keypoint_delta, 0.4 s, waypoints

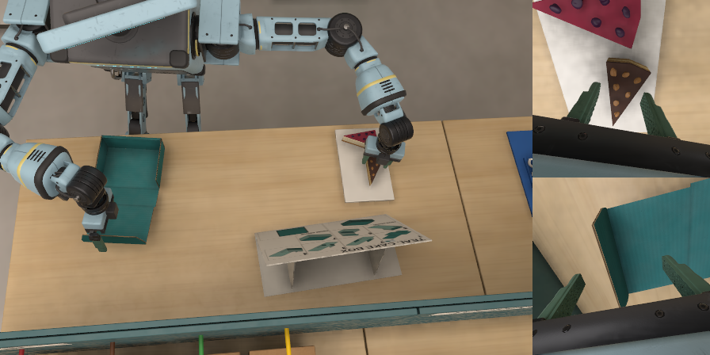R -375 1218 331, -1 97 -24, 3 24 97, 110. L 410 1294 580, 0 100 0, 98 0 -19, 58. Base. Camera 2090, 5 93 37, 100 -5 0

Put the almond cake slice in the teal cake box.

R500500500 L500528498503500501503501501 B500500500
